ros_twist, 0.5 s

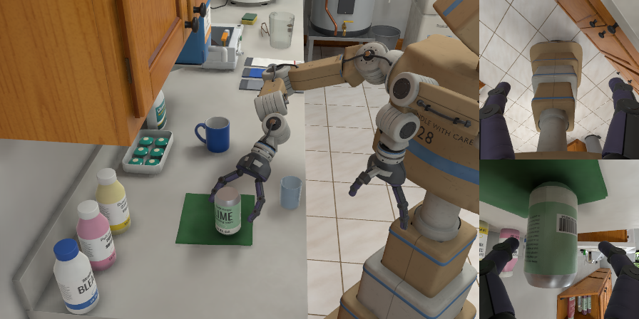R 519 -293 999, 79 20 -57, -24 97 0, 106, tips 0 -62 146, 0 61 146. L 282 -36 1044, 0 0 -100, 0 -100 0, 126, tips 0 75 146, 0 -74 147. Camera 1045 391 1777, -51 -63 -59, -78 63 0

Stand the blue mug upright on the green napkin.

right_twist: {linear: {x: -0.050, y: -0.012, z: 0.040}, angular: {x: -0.01, y: 0.02, z: 0.00}}
right_gripper: {position: 0.106}
right_thumb: {thumb_x: 0.000, thumb_y: 0.000, thumb_z: 0.000}
right_index: {index_x: 0.000, index_y: 0.000, index_z: 0.000}
left_twist: {linear: {x: 0.000, y: 0.000, z: 0.000}, angular: {x: 0.00, y: 0.00, z: 0.00}}
left_gripper: {position: 0.126}
left_thumb: {thumb_x: 0.000, thumb_y: 0.000, thumb_z: 0.000}
left_index: {index_x: 0.000, index_y: 0.000, index_z: 0.000}
